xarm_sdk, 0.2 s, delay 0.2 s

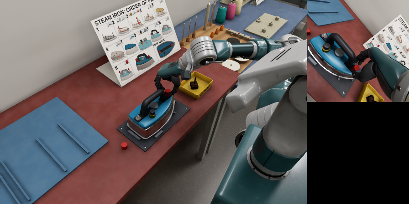R 420 -246 106, 0 0 -100, 99 16 0, 27, tips 15 26 124, 24 68 125, 7 68 125, -10 41 66, -21 39 59. Base. Camera 113 308 707, 38 -57 -72, -83 -56 0
arm.set_servo_cartesian([419.6, -246.3, 105.9, -180.0, -0.1, 99.2])
arm.set_gripper_position(236)
arm.move_thumb(15.2, 26.0, 124.0)
arm.move_index(24.2, 67.6, 125.4)
arm.move_middle(6.6, 67.7, 125.4)
arm.move_ring(-9.8, 40.6, 65.7)
arm.move_little(-21.0, 39.0, 59.4)
base.move(0.0, 0.0, 0.0)

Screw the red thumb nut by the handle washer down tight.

arm.set_servo_cartesian([419.4, -246.0, 105.8, -179.9, -0.1, 99.1])
arm.set_gripper_position(154)
arm.move_thumb(15.2, 28.0, 124.1)
arm.move_index(23.7, 60.2, 125.5)
arm.move_middle(6.6, 60.2, 125.5)
arm.move_ring(-9.8, 40.7, 65.8)
arm.move_little(-20.8, 39.0, 59.5)
